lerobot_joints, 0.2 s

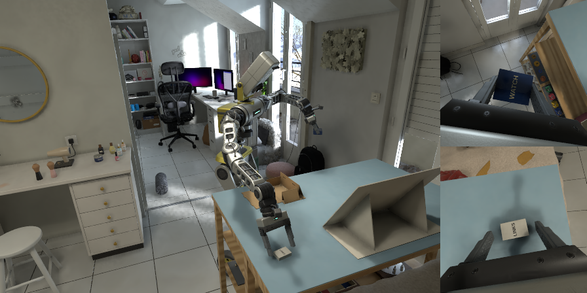R joints 57 61 -54 31 -103 49 0, 504 -707 27, 43 -29 -86, -56 -83 0, 87. L joints 70 89 -72 130 -115 73 59, 397 369 139, 45 11 -89, 24 -97 0, 66. Torso joints 421. Base. Camera 746 -1479 724, -49 80 -35, 86 50 -6
{"right_j1.pos": 57.3, "right_j2.pos": 60.9, "right_j3.pos": -54.1, "right_j4.pos": 30.9, "right_j5.pos": -103.5, "right_j6.pos": 49.1, "right_j7.pos": 0.1, "right_grip.pos": 80, "left_j1.pos": 69.6, "left_j2.pos": 89.4, "left_j3.pos": -71.8, "left_j4.pos": 130.2, "left_j5.pos": -114.7, "left_j6.pos": 73.0, "left_j7.pos": 58.5, "left_grip.pos": 60, "t1.pos": 420.8, "forward.pos": 0.0, "left.pos": 0.0, "turn_left.pos": 0.0}

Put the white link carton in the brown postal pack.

{"right_j1.pos": 58.5, "right_j2.pos": 58.1, "right_j3.pos": -53.9, "right_j4.pos": 25.7, "right_j5.pos": -103.2, "right_j6.pos": 47.9, "right_j7.pos": -3.1, "right_grip.pos": 80, "left_j1.pos": 69.6, "left_j2.pos": 89.5, "left_j3.pos": -71.7, "left_j4.pos": 130.3, "left_j5.pos": -114.6, "left_j6.pos": 73.0, "left_j7.pos": 58.5, "left_grip.pos": 54, "t1.pos": 420.9, "forward.pos": 0.0, "left.pos": 0.0, "turn_left.pos": 0.0}
